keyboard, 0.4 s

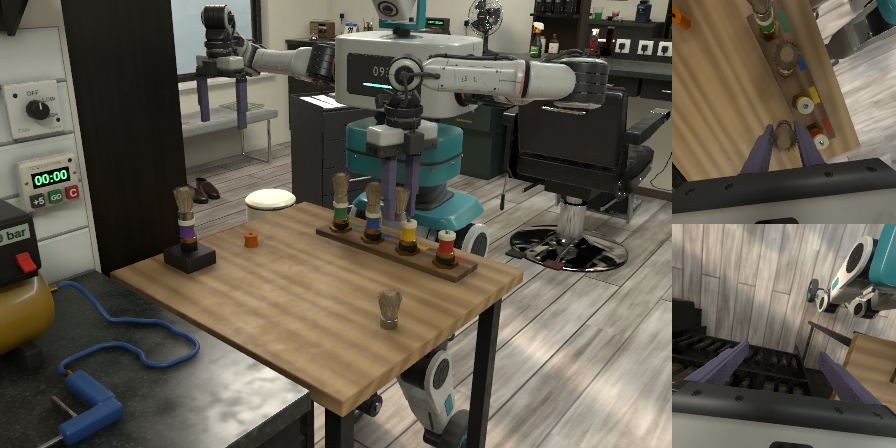R -295 362 1635, 0 100 0, 80 0 -61, 128. L 121 421 1121, 0 100 -1, 85 1 52, 37. Base. Camera 542, 0 37 93, 100 0 0

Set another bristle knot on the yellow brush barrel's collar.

L> d15 w31 q14 x7
